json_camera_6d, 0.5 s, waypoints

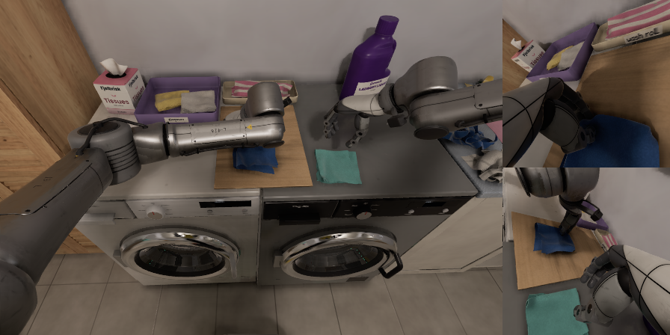R 237 -80 649, -4 63 78, -72 -56 42, 39, tips 14 23 134, 25 79 135, 7 78 135, -11 79 132. L -27 -80 771, 2 66 75, 70 53 -49, 14, tips 17 -40 131, 24 -68 134, 6 -73 134, -11 -71 132. Base. Head 0 49. Camera 551, 0 -66 -76
{"right": {"position": [0.237, -0.080, 0.649], "rotation": [-0.697, 0.540, -0.471, -0.716, -0.560, 0.417], "gripper": 0.039, "thumb": [0.014, 0.023, 0.134], "index": [0.025, 0.079, 0.135], "middle": [0.007, 0.078, 0.135], "ring": [-0.011, 0.079, 0.132]}, "left": {"position": [-0.027, -0.080, 0.771], "rotation": [0.716, -0.531, 0.454, 0.698, 0.526, -0.485], "gripper": 0.014, "thumb": [0.017, -0.040, 0.131], "index": [0.024, -0.068, 0.134], "middle": [0.006, -0.073, 0.134], "ring": [-0.011, -0.071, 0.132]}, "base": [0.000, 0.000, 0.000], "head": [0.000, 0.851]}

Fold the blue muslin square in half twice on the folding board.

{"right": {"position": [0.237, -0.080, 0.649], "rotation": [-0.697, 0.541, -0.470, -0.716, -0.560, 0.417], "gripper": 0.039, "thumb": [0.014, 0.022, 0.134], "index": [0.025, 0.079, 0.135], "middle": [0.007, 0.078, 0.135], "ring": [-0.011, 0.080, 0.132]}, "left": {"position": [-0.024, -0.076, 0.771], "rotation": [0.720, -0.522, 0.457, 0.694, 0.536, -0.480], "gripper": 0.000, "thumb": [0.017, -0.050, 0.129], "index": [0.024, -0.060, 0.132], "middle": [0.006, -0.065, 0.134], "ring": [-0.011, -0.066, 0.132]}, "base": [0.000, 0.000, 0.000], "head": [0.006, 0.858]}
